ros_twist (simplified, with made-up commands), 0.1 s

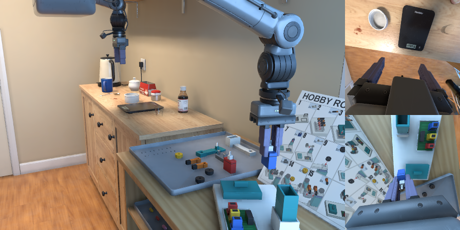R 391 -615 153, 1 0 -100, -97 26 -1, 19. L 319 473 283, 0 0 -100, 0 -100 0, 94. Base. Camera -132 -1178 441, 40 88 -26, 91 -42 0

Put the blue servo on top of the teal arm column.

right_twist: {linear: {x: -0.101, y: -0.217, z: 0.074}, angular: {x: 0.00, y: -0.03, z: -0.23}}
right_gripper: {position: 0.000}
left_twist: {linear: {x: 0.000, y: 0.000, z: 0.000}, angular: {x: 0.00, y: 0.00, z: 0.00}}
left_gripper: {position: 0.094}
cmd_vel: {linear: {x: 0.000, y: 0.000}, angular: {z: 0.00}}
